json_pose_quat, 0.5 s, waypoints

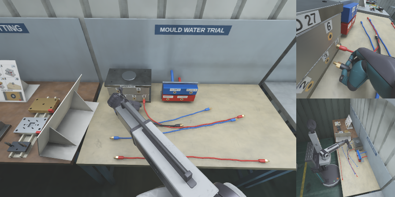R 658 288 29, 47 16 -87, 1 -98 -17, 0, tips 18 35 105, 19 59 102, 7 32 70, -8 28 63, -17 31 56. Base. Camera 32 174 822, 66 1 -75, 2 -100 0
{"arm": {"position": [0.658, 0.288, 0.029], "rotation": [0.086, -0.967, 0.018, -0.239], "gripper": 0.000, "thumb": [0.018, 0.035, 0.105], "index": [0.019, 0.059, 0.102], "middle": [0.007, 0.032, 0.070], "ring": [-0.008, 0.028, 0.063], "little": [-0.017, 0.031, 0.056]}, "base": [0.000, 0.000, 0.000]}

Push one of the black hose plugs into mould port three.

{"arm": {"position": [0.668, 0.289, 0.036], "rotation": [0.092, -0.970, 0.000, -0.225], "thumb": [0.023, 0.061, 0.086], "index": [0.024, 0.038, 0.085], "ring": [-0.009, 0.029, 0.062]}, "base": [0.000, 0.000, -0.001]}
